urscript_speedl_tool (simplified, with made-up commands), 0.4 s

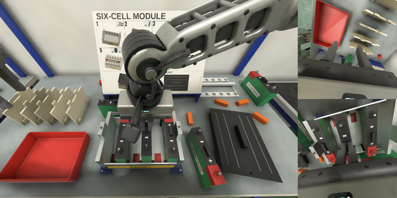R -7 299 161, 0 100 0, -100 0 -1, 8. L -342 215 202, 0 100 0, -15 0 99, 50. Base. Head 0 49. Camera 432, 0 75 66, 100 0 0

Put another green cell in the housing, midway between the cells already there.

right: speedl(in_tool([0.001, 0.000, 0.053, 0.00, 0.00, 0.00]), a=5)
right: rq_move(255)
left: speedl(in_tool([0.000, 0.000, 0.000, 0.00, 0.00, 0.00]), a=5)
left: rq_move(140)
set_base([0.000, 0.000, 0.000])
set_head([0.00, 0.00])
